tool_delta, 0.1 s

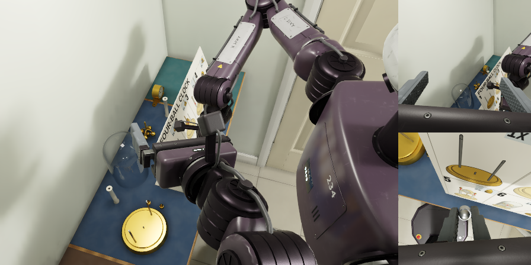R -2 852 496, -21 98 -2, -7 1 100, 19. L -47 425 303, -40 36 84, 91 27 31, 110. Base. Camera 1017, 0 82 57, 100 0 0

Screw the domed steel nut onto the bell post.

R486554495500503499491 L500500500500500500500
